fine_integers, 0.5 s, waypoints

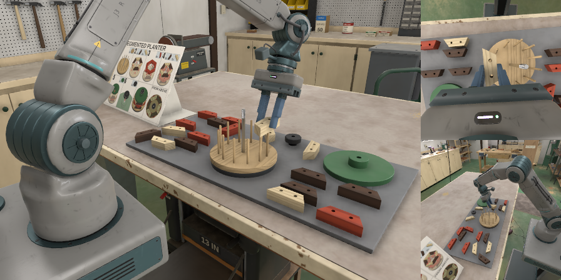R 517 -56 142, -40 -5 -92, -15 99 1, 27. Base. Camera -54 -531 426, 58 70 -41, 76 -65 -4
51670,-5620,14151,2025,-27223,290,2682,0,0,0

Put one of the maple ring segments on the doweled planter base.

51789,-5361,13247,2146,-27211,316,1800,1,0,6
